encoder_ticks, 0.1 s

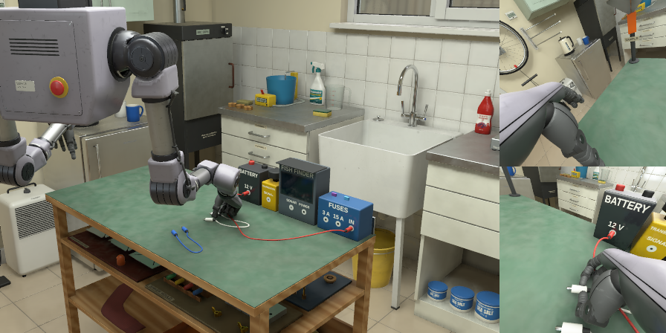R joints 2 2 83 17 -51 19, 483 -227 -1, -2 44 -90, 96 -26 -15, 0, tips 14 34 108, 22 55 109, 5 44 68, -11 40 60, -27 38 55. L joints 4 5 110 -9 -78 38, 501 329 188, 11 -13 -99, -83 -56 -2, 96, tips 15 12 123, 26 -105 124, 5 -106 125, -16 -106 122, -40 -102 103. Torso joints 627. Base. Camera -1112 -762 741, 92 24 -32, 25 -97 0
2067,2071,2995,2236,1465,2264,0,14,34,108,22,55,109,5,44,68,-11,40,60,-27,38,55,2096,2108,3303,1941,1159,2478,96,15,12,123,26,-105,124,5,-106,125,-16,-106,122,-40,-102,103,627,0,0,2048

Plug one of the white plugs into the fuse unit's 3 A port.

2066,2071,2997,2236,1463,2265,0,17,47,102,21,42,102,5,44,65,-11,42,57,-27,39,53,2096,2108,3303,1941,1159,2478,96,15,12,123,26,-105,124,5,-106,125,-16,-106,122,-40,-102,103,627,0,0,2048
